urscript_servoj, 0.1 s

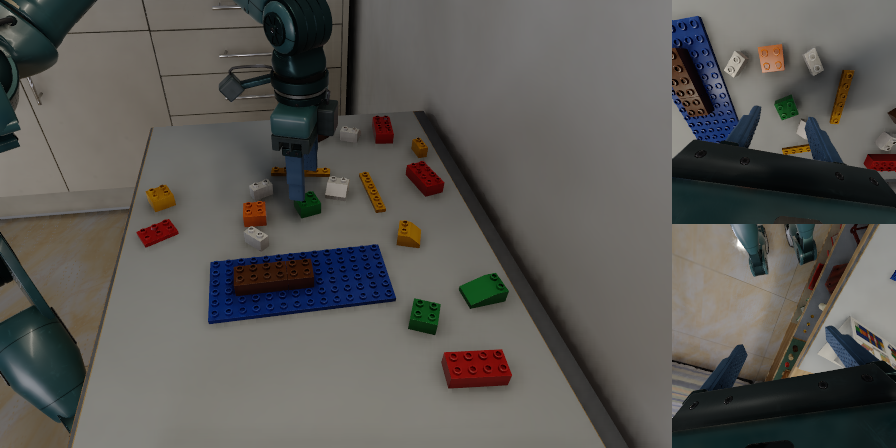R joints 114 17 -68 94 -62 115 -92, 351 -34 285, 0 0 -100, 0 100 0, 110. L joints 37 121 -48 113 111 -74 35, 266 525 73, 1 0 -100, -58 81 0, 62. Torso joints 254. Base. Camera 691 183 463, -54 52 -66, 68 73 2
servoj([1.9893, 0.2920, -1.1839, 1.6342, -1.0903, 2.0113, -1.6080]) # right
rq_move(0) # right
servoj([0.6377, 2.1117, -0.8326, 1.9749, 1.9287, -1.2974, 0.6110]) # left
rq_move(110) # left
set_torso([0.254])
set_base([0.000, 0.000, 0.0000])

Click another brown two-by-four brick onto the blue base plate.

servoj([1.9897, 0.2921, -1.1839, 1.6350, -1.0906, 2.0114, -1.6074]) # right
servoj([0.7293, 2.1992, -0.9925, 1.9354, 1.9550, -1.2781, 0.3205]) # left
set_base([0.000, 0.000, 0.0002])
